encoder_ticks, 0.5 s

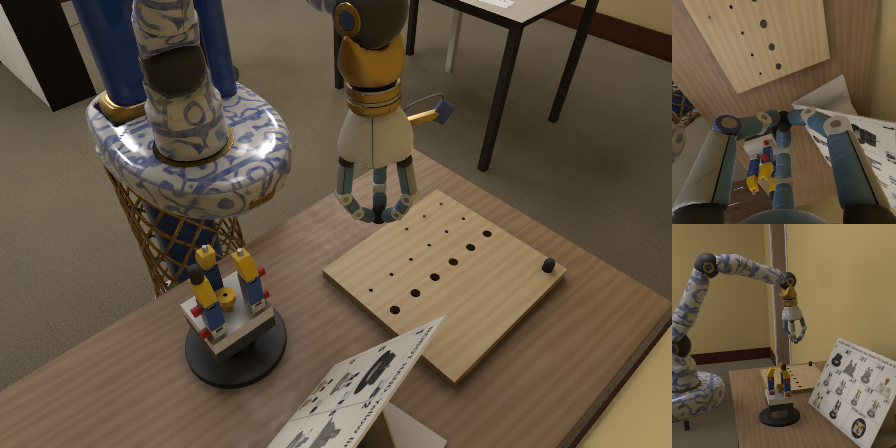R joints 11 20 18 91 -7 63 57, 548 26 254, 11 0 -99, 66 -75 7, 12, tips 0 -14 145, 12 7 144, -12 7 145. Torso joints 571. Base. Camera 873 -322 704, -54 45 -71, 66 75 -2
2170,2279,2251,3089,1964,2767,2696,12,0,-14,145,12,7,144,-12,7,145,571,0,0,2048

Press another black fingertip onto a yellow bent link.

2332,2150,2192,3233,2034,2750,2459,0,0,2,136,-10,-4,129,10,-6,129,571,0,0,2048
